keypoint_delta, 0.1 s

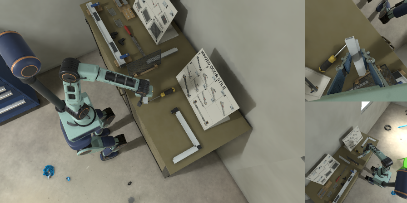R -58 1273 545, 1 97 25, -100 -1 5, 32. Base. Camera 1355, -1 93 37, 100 1 0

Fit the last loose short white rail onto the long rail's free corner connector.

R530500480447500506513500488 B500500500
